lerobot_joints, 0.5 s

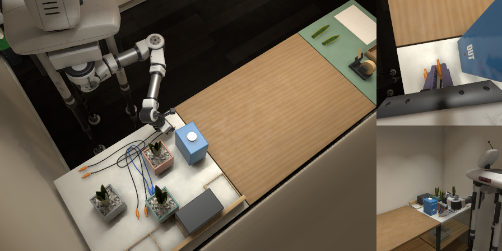R joints -109 91 97 135 118 96 -137, 493 328 48, 0 46 -89, 94 31 17, 12. Torso joints 659. Base. Camera 1112 162 1465, -39 16 -91, 31 95 4
{"j1.pos": -109.1, "j2.pos": 91.3, "j3.pos": 96.5, "j4.pos": 135.2, "j5.pos": 118.4, "j6.pos": 96.5, "j7.pos": -136.6, "grip.pos": 11, "t1.pos": 659.0, "forward.pos": 0.0, "left.pos": 0.0, "turn_left.pos": 0.0}

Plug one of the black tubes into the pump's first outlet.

{"j1.pos": -116.4, "j2.pos": 98.0, "j3.pos": 85.4, "j4.pos": 124.3, "j5.pos": 102.6, "j6.pos": 94.3, "j7.pos": -107.4, "grip.pos": 0, "t1.pos": 659.2, "forward.pos": 0.1, "left.pos": -0.1, "turn_left.pos": 0.0}
